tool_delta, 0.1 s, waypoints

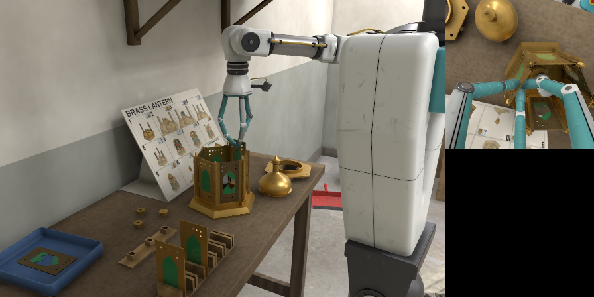R 40 341 1003, 0 100 0, -69 0 -73, 0, tips 0 -6 198, 4 4 199, -4 4 198. Base. Camera 511, 0 33 94, 100 1 0

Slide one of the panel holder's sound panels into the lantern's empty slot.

R500500526500500499526t500519492i477485487m523485487 B500499500
